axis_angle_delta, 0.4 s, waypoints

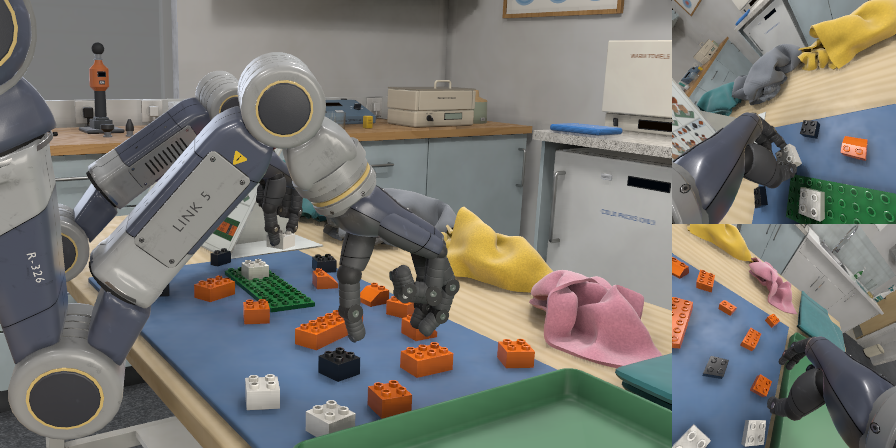R 431 -279 98, 0 0 -100, 99 -14 0, 52, tips 15 13 124, 24 80 125, 6 80 125, -10 40 66, -21 40 60. L 554 193 69, 0 -1 -100, -88 -47 0, 11, tips 15 -28 125, 15 -63 126, 7 -45 63, -10 -42 56, -22 -42 51. Base. Camera 44 -829 338, 50 84 -22, 86 -51 2

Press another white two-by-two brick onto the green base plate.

right position: 0.0 0.0 0.0; gripper: 5.2; thumb: 0.0 0.0 0.0; index: 0.0 0.0 0.0; middle: 0.0 -0.1 0.0; ring: 0.0 0.0 0.0; little: 0.0 0.0 0.0
left position: -4.5 -8.7 0.0; rotation: 0.00 0.00 -1.00 22.7; gripper: 0.0; thumb: 0.1 -1.4 -0.4; index: 0.2 1.2 -0.3; middle: 0.0 0.0 0.0; ring: 0.0 0.0 0.0; little: 0.0 0.0 0.0
base: 0.0 0.0 0.0
